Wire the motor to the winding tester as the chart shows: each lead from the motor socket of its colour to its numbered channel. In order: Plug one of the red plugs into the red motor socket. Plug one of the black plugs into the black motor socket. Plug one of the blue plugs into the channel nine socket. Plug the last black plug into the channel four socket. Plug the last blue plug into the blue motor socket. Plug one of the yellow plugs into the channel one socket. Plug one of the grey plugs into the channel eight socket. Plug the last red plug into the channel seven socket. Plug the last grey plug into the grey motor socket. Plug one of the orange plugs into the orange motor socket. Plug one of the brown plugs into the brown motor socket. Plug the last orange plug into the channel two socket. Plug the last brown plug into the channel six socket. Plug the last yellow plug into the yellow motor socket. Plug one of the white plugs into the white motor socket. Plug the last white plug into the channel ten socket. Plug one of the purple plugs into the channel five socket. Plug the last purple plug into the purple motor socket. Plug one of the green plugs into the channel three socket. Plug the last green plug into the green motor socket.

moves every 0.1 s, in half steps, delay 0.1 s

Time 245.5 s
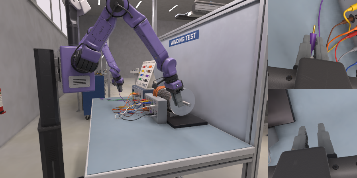C508 R558549436534594508522500402022e485436416 L470553588518587547593500464011e419432561

L547488442498552499500
L544486442498552499500
L545486441500550500500e497494486
L545486441500550500500e497496486
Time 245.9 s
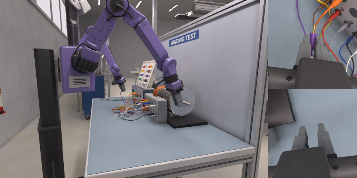C508 R558549436534594508522500402022e485436416 L478551578531587539579500439011e418431559

L545486441500550500500
L545486441498550499500
L545486441498550499500
L548494443498550499500
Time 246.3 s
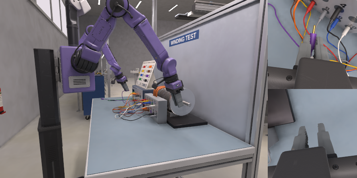C508 R558549436534594508522500402022e484436416 L486549569540587529558500419011e418431558

L553504443500550500500
L556526454500544500500
L555552470501532498500
L550566486499520497500
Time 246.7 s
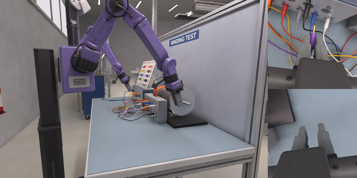C508 R558549436534594508522500402022e484436416 L494549559547587517533500406011e421433559

L540564499
L527548505
hold
L505510503500498500500
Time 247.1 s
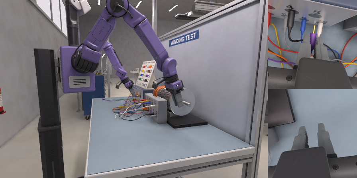C508 R558549436534594508522500402022e484436416 L502559558549586512525500403011e430442562

hold
hold
L500500500500500500500
hold
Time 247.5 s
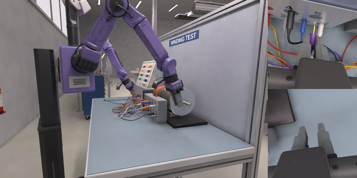C508 R558549436534594508522500402022e484436416 L502561558549586512525500403011e431443563

hold
L505500503
L511500504501500503500
L520500505
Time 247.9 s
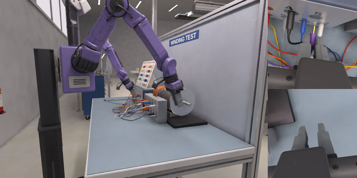C508 R558549436534594508522500402022e484436416 L502561558549586512525500403011e431443563

L523500504
L525500506e510508492
L524500507e509510505
L525498508e508512514
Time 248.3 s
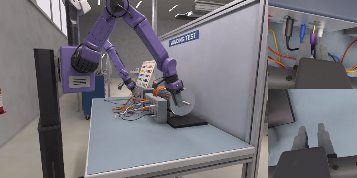C508 R558549436534594508522500402022e484436416 L506561559548587513525500403011e433443558

L525498508499500497500e508512514
L530500509e507514511
L528498508
L525498508
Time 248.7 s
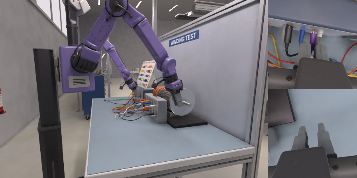C508 R558548436534594508522500402022e484436416 L509561560548587512525500403011e434445561

hold
hold
hold
L505498503501500498500
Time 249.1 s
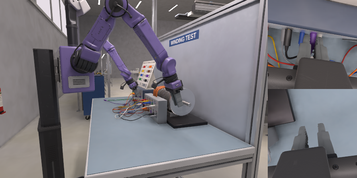C508 R557548436534594508522500402022e484436416 L510561560547587512525500403011e435446561

L495500501
L493500500
hold
hold
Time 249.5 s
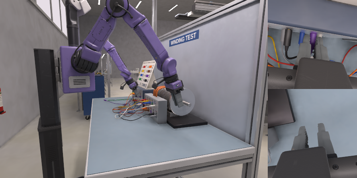C508 R558549436533594508521500402022e484436416 L510561560548587512524500403011e434445561

L494498499
hold
hold
L494498499500500500511
